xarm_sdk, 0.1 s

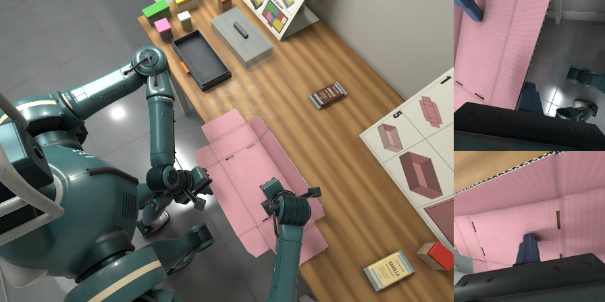R 447 -214 816, 13 34 -93, -3 -94 -35, 0. L 308 -92 791, 41 -23 -88, -91 0 -42, 0. Base. Camera 285 -287 1579, 17 32 -93, 82 -57 -5
right.set_servo_cartesian([447.1, -213.8, 815.7, -159.4, -6.2, -4.1])
right.set_gripper_position(0)
left.set_servo_cartesian([307.5, -92.4, 791.0, -154.7, -12.0, -95.6])
left.set_gripper_position(0)
base.move(0.0, 0.0, 0.0)

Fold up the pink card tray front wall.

right.set_servo_cartesian([446.5, -214.5, 804.8, -160.0, -5.8, -4.1])
right.set_gripper_position(2)
left.set_servo_cartesian([318.1, -94.5, 825.0, -154.6, -12.1, -95.5])
